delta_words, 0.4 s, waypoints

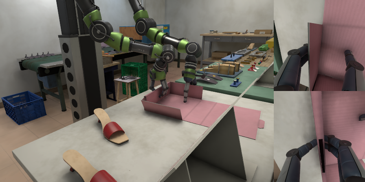R 111 378 968, 9 99 -6, 81 -11 -57, 4, tips 0 -12 142, 12 9 143, -12 9 143. L 289 380 992, 14 97 19, -57 24 -79, 75, tips 0 78 144, 12 -13 147, -12 -13 146. Base. Camera 1213, -1 34 94, 100 4 0

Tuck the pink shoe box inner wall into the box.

R down 6 away 1 tipaway 0 open 8t500496500i500503500m500503500 L left 1 down 6 away 2 tipaway 2 tipright 1 close 3t500496502i500500499m500500500 B500500500
